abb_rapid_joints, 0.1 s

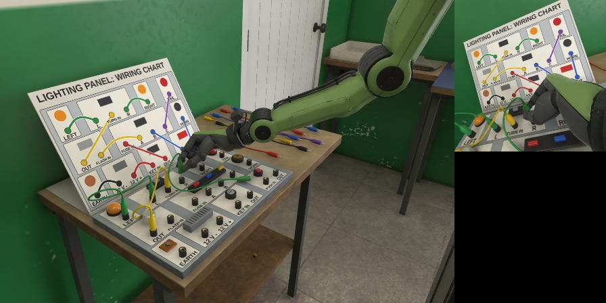R joints 10 5 56 -5 70, 596 -187 890, 61 51 -60, 65 -76 1, 0, tips 15 36 125, 16 58 126, 7 45 62, -10 43 56. Torso joints 922. Camera 429 564 1332, 7 -88 -47, -100 -8 1
MoveAbsJ [9.7,4.7,56.4,-4.8,70.4], vmax, fine, tool0;
g_MoveTo 0.4;
Set_thumb [15.3,35.9,124.5];
Set_index [15.7,57.6,126.1];
Set_middle [6.9,45.1,62.1];
Set_ring [-10.5,42.8,55.9];
Set_torso [922.3];

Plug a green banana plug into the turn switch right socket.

MoveAbsJ [9.9,4.7,55.4,-4.0,70.4], vmax, fine, tool0;
g_MoveTo 0.0;
Set_thumb [17.1,48.2,120.5];
Set_index [17.7,45.3,121.9];
Set_middle [6.9,45.1,62.0];
Set_ring [-10.4,42.1,56.5];
